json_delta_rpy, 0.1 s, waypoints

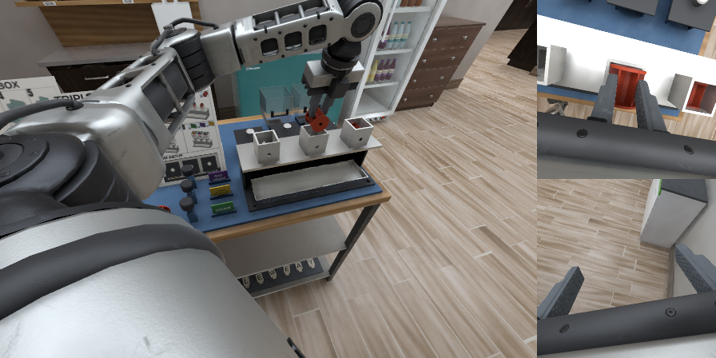R 413 -356 462, 77 -36 -53, -18 -92 36, 110. L 524 307 263, 17 27 -95, 87 -50 1, 23. Base. Head 45 46. Camera 97 57 511, 49 49 -72, 71 -71 0

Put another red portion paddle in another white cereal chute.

{"right": {"position": {"x": 0.3, "y": 0.2, "z": 0.0}}, "left": {"position": {"x": -0.3, "y": 0.3, "z": -7.4}, "rotation": {"roll": -0.5, "pitch": -0.5, "yaw": 0.2}, "grip": 0.12}, "base": {"forward": 0.2, "left": 0.1, "turn_left": 0.0}, "head": {"pan": -0.3, "tilt": 0.0}}
